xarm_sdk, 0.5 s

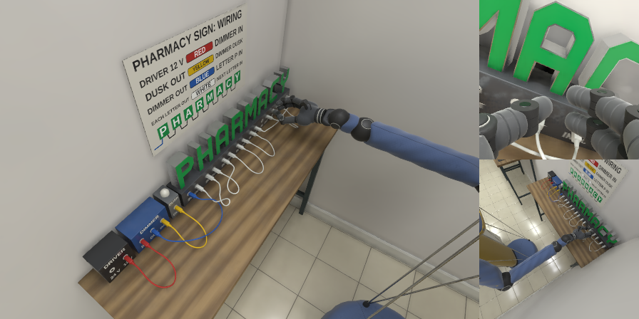R 816 -429 924, 96 -7 -26, 3 -93 35, 13, tips 0 -18 177, 15 17 178, -15 17 178. Base. Camera 427 470 1608, 38 -58 -72, -83 -56 1
arm.set_servo_cartesian([815.5, -428.7, 923.8, 126.3, -64.0, 52.5])
arm.set_gripper_position(72)
arm.move_thumb(0.0, -18.3, 176.8)
arm.move_index(15.2, 16.8, 177.7)
arm.move_middle(-15.2, 17.4, 178.4)
base.move(0.0, 0.0, 0.0)

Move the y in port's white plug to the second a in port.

arm.set_servo_cartesian([817.1, -513.0, 916.8, 120.2, -59.1, 57.5])
arm.set_gripper_position(69)
arm.move_thumb(0.0, -17.8, 176.0)
arm.move_index(15.2, 16.9, 177.7)
arm.move_middle(-15.2, 17.3, 178.4)
